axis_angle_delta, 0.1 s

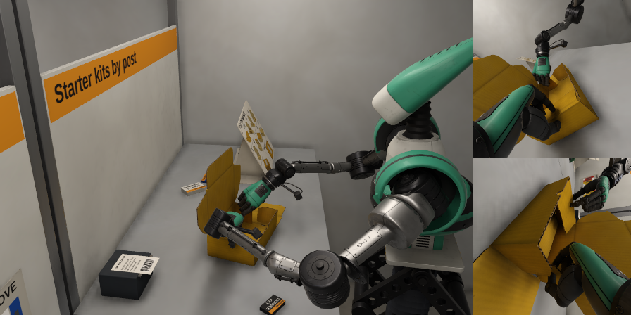R 538 -127 41, 60 -15 -79, 24 97 0, 0, tips 17 36 106, 19 50 107, 6 45 62, -10 43 56, -22 42 51. L 505 94 76, 10 -32 -94, 3 95 -32, 10, tips 15 -29 124, 15 -64 125, 7 -44 70, -10 -41 62, -22 -40 56. Base. Camera 190 1163 809, 26 -89 -38, -96 -28 0

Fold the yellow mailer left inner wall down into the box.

right position: 0.1 0.0 -0.2; rotation: -0.20 0.96 -0.19 0.1; thumb: 0.1 1.8 -1.2; index: 0.4 -1.5 -1.3; middle: 0.0 0.0 0.0; ring: 0.0 -0.1 0.0; little: 0.0 0.0 0.0
left position: 0.0 -0.2 -1.0; rotation: 0.99 -0.09 0.13 11.7; gripper: 0.8; thumb: 0.0 -0.2 0.0; index: 0.0 0.0 0.0; middle: -0.1 0.0 0.1; ring: 0.0 0.0 0.1; little: 0.1 0.1 0.2
base: 0.0 0.0 0.0
